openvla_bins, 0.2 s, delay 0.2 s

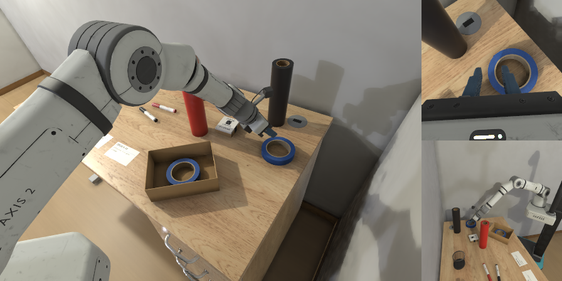R 199 -36 790, 66 34 67, 36 64 -68, 34. Camera 1369, -11 -69 -71

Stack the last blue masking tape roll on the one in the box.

133 140 142 128 128 128 79
